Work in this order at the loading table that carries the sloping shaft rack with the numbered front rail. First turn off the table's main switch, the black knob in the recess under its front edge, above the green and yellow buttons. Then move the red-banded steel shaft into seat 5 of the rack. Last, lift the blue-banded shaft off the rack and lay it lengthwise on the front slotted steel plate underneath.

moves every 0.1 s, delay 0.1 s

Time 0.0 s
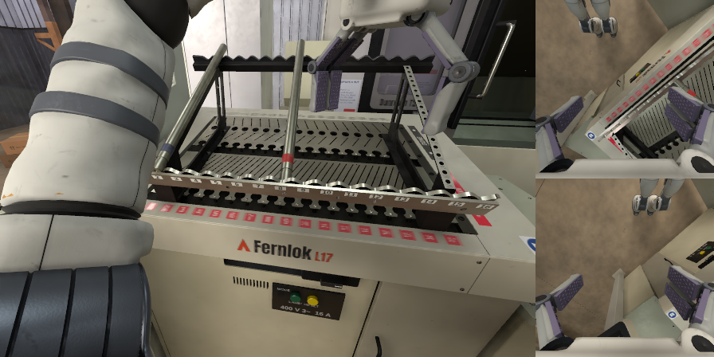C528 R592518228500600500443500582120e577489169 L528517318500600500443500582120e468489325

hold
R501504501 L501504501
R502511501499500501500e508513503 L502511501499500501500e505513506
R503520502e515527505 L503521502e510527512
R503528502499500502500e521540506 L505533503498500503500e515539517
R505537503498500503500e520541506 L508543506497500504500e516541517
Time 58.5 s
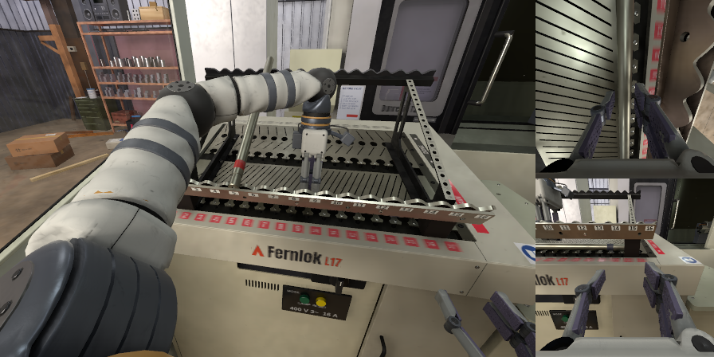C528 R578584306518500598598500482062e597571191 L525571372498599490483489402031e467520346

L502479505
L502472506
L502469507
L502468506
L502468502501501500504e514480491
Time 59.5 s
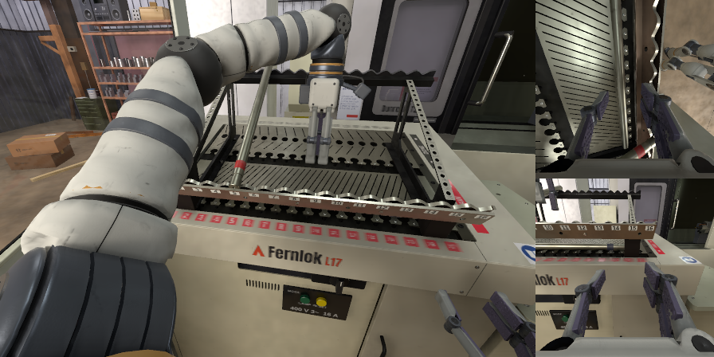C528 R578585307518500598598500482062e597571191 L527546369499600494476494403054e473506339

L498487470504508498513
L499489469504508499500
L500489469503508499513
L500490469503508498500
L499490469503508498513
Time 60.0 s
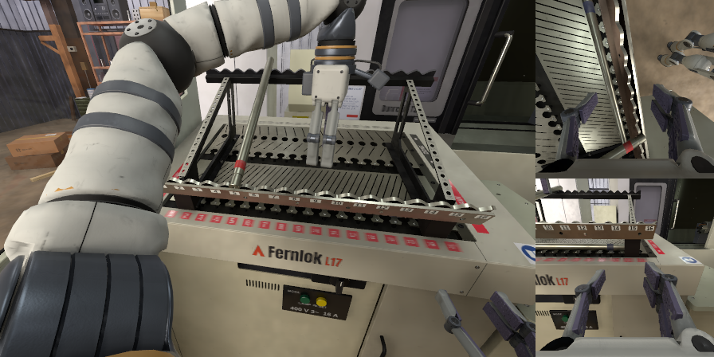C528 R578585307518500598598500482062e597571191 L527539355501600502463502407086e464502337

L498490469503509498500
L499489469503509499512e493496496
L499489469504508498500
L499490469504508498510
L498491471503508498500
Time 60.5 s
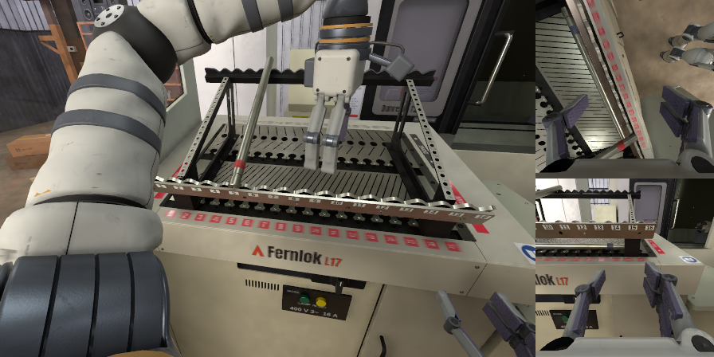C528 R578585306518500598598500482062e597571190 L526534340505599509451510413111e459499334

L498493475502507499504
L499495481501505500500
L500496487501503500500
hold
L500499498
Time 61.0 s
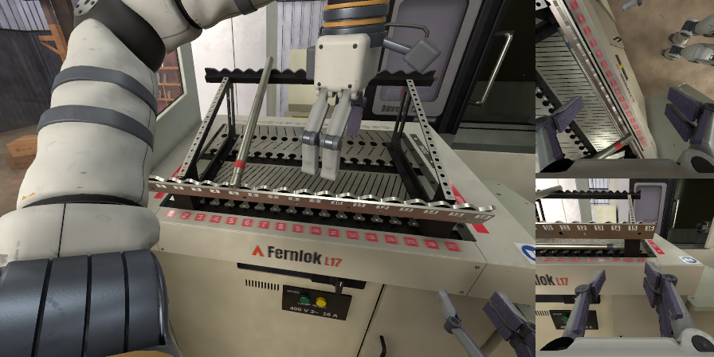C528 R578584306518500598598500482062e597571191 L525531330507599512444514419120e458496332

hold
hold
hold
hold
hold
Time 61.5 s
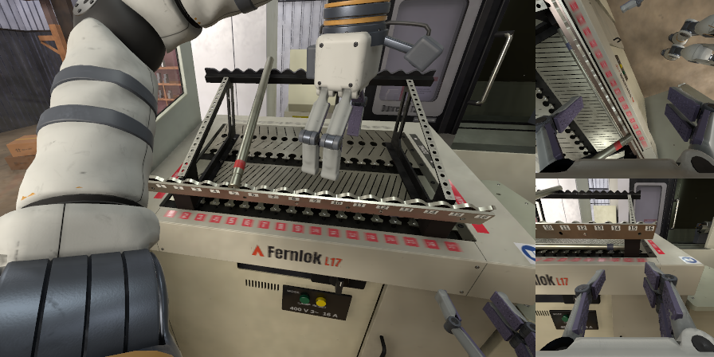C528 R578584306518500598598500482062e597571191 L525531330508599512444514419120e458496332

hold
hold
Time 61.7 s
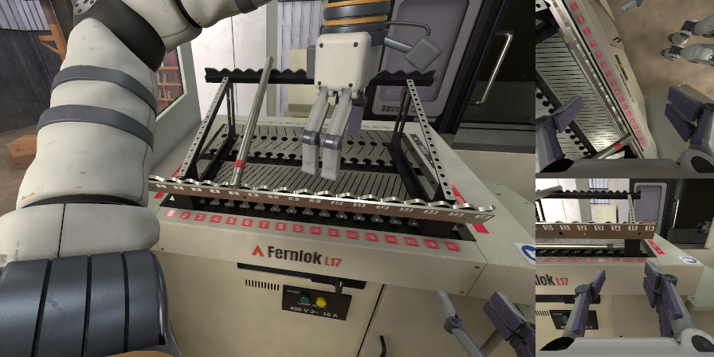C528 R578584306518500598598500482062e597571190 L525531330508599512444514419120e458496332

hold
hold
hold
hold
hold
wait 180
done
